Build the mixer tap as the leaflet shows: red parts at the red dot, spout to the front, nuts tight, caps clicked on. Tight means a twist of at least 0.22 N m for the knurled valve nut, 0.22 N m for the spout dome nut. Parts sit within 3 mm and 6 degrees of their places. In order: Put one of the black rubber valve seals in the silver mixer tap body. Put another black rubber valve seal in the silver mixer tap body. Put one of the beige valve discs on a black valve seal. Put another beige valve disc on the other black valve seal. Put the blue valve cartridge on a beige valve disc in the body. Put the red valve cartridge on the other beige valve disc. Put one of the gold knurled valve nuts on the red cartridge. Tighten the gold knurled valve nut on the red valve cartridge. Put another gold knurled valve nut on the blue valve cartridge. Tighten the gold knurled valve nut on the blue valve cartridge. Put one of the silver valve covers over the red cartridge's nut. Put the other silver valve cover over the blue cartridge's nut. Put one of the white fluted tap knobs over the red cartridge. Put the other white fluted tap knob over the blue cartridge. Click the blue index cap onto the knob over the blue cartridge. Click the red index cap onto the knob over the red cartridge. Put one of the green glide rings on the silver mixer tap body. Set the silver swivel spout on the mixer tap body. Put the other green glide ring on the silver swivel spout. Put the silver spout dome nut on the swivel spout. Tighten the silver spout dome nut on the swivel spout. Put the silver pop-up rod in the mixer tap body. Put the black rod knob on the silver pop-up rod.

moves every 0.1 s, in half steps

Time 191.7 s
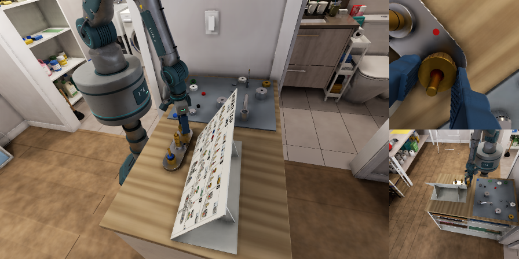C544 R473645402500600500472500596042e444493426

R501496502498516499500
R506496502498532499500
R506496501498538500500
R508496501498538500500
R508498501498538498500
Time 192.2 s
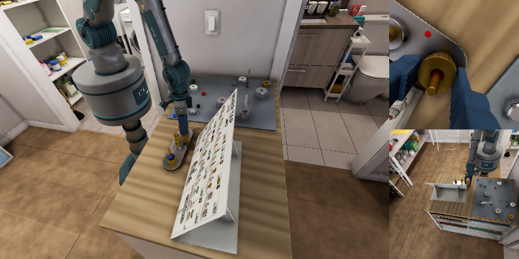C544 R475645402500600500497500600042e444493426

R506498500498536498500
R506498500500536500500
R506498499500538500500
R506498499498538498500
R506498499500538498500
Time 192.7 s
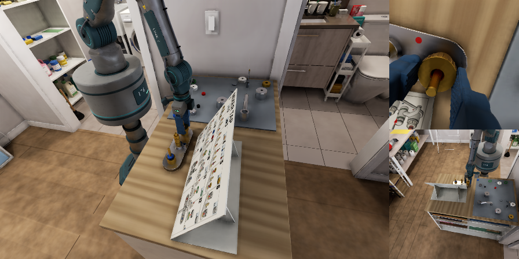C544 R477645401500600500535500594042e445494426

R505498496500538500500
R505496496500536500500
R504496496499536498500
R504498495499538498500
R504498495499538498500
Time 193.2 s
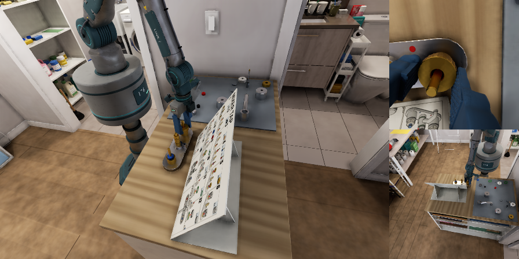C544 R478645400500600500565500576042e445494426

R503498495499534498500
R502498496500522500500
hold
hold
R501498501499498499515
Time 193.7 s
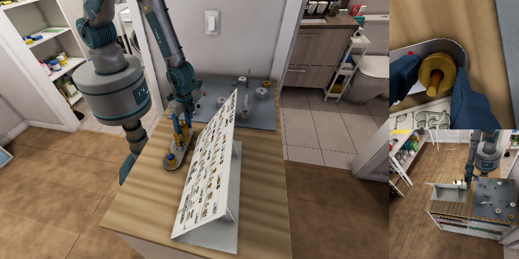C544 R479645399500600500575500567042e445495426

R502498504497496500510
R502498507499486499500
R498498511499474499500
R495498511499466499500
R491498511500466500500
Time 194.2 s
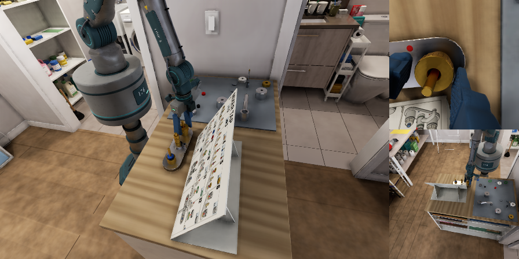C544 R478645401501600499561500580052e446494427

R491498508500466500500
R490498507500468500500
R491498508500468500500
R490498508500468500500
R490498507500466500500
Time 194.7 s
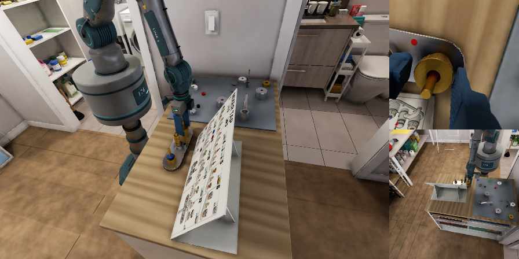C544 R477645402501600499537500593052e445494427

R490498506500466500500
R489498504500468500500
R490498501500470500500
R491498498500480500500
hold
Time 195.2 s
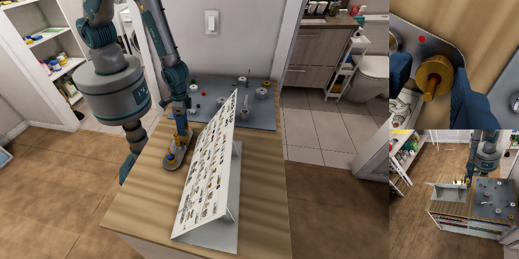C544 R474645402501600500510500599052e444493426

R498498500
hold
hold
R498496500498500500485
hold
hold
